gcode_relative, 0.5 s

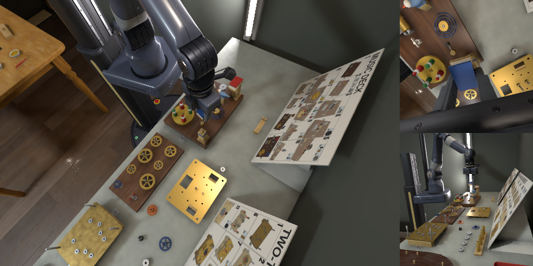R 394 -200 184, -1 0 -100, 88 -47 -1, 31. Base. Camera 543 -486 720, -22 37 -90, 93 37 -8

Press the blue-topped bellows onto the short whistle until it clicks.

G91 G1 X-1.8 Y-18.8 Z-54.4 A0.1 B0.1 C12.1 S23.3
